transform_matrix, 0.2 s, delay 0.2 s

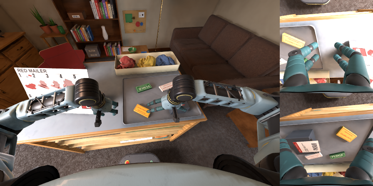R 359 -154 972, 20 1 -98, 0 100 1, 112, tips 19 -95 113, 19 95 113, -19 91 116, -19 -94 113. L 358 147 974, 21 0 -98, 0 100 0, 40, tips 18 28 131, 19 -28 131, -19 -28 131, -19 28 131. Base. Head -3 53. Camera 130 -6 1418, 60 -3 -80, -5 -100 0
right matrix: -0.980 0.000 0.201 0.359 0.001 1.000 0.006 -0.154 -0.201 0.006 -0.980 0.972; gripper: 0.112; thumb: 0.019 -0.095 0.113; index: 0.019 0.095 0.113; middle: -0.019 0.091 0.116; ring: -0.019 -0.094 0.113
left matrix: -0.979 0.000 0.206 0.358 0.001 1.000 0.004 0.147 -0.206 0.004 -0.979 0.974; gripper: 0.040; thumb: 0.018 0.028 0.131; index: 0.019 -0.028 0.131; middle: -0.019 -0.028 0.131; ring: -0.019 0.028 0.131
base: 0.000 0.000 0.000
head: -0.051 0.919

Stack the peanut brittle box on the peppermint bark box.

right matrix: -0.979 0.000 0.203 0.358 0.001 1.000 0.004 -0.153 -0.203 0.005 -0.979 0.973; thumb: 0.019 -0.094 0.113; index: 0.019 0.094 0.112; middle: -0.019 0.094 0.112; ring: -0.019 -0.095 0.112
left matrix: -0.978 0.000 0.207 0.357 0.001 1.000 0.004 0.148 -0.207 0.004 -0.978 0.974; index: 0.019 -0.029 0.131; middle: -0.019 -0.029 0.131; ring: -0.019 0.028 0.132
base: 0.031 -0.022 0.076
